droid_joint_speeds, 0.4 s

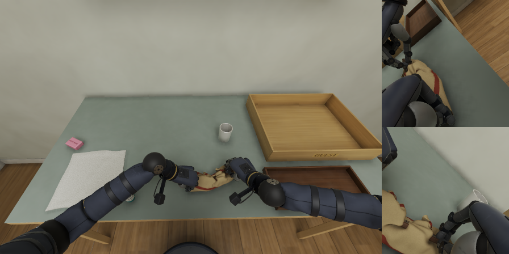R joints 37 59 -86 123 -11 -48 80, 429 -162 45, 24 9 -97, 91 33 26, 0, tips 18 47 120, 24 57 124, 11 61 126, -10 42 57, -22 42 51. L joints 19 25 -50 106 -127 67 142, 374 10 13, 1 0 -100, -6 100 0, 0, tips 8 -51 122, 19 -41 122, 6 -47 64, -10 -43 56, -22 -42 51. Torso joints 804. Base. Head 0 49. Camera 128 1 673, 66 0 -75, 0 -100 0

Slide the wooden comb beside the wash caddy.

[0.17, 0.36, -0.01, -0.17, 0.15, 0.52, 0.02, 1.00, 0.000, 0.000, 0.000, 0.000, 0.000, 0.000, 0.000, -0.003, -0.003, 0.000, 0.001, -0.003, 0.000, 0.000, 0.000, 0.00, 0.01, 0.00, -0.01, 0.01, -0.01, -0.01, 1.00, 0.000, 0.000, 0.000, 0.000, 0.000, 0.000, 0.000, 0.000, 0.000, 0.000, 0.000, 0.000, 0.000, 0.000, 0.000, 0.002, 0.000, 0.000, -0.002, 0.00, 0.00]
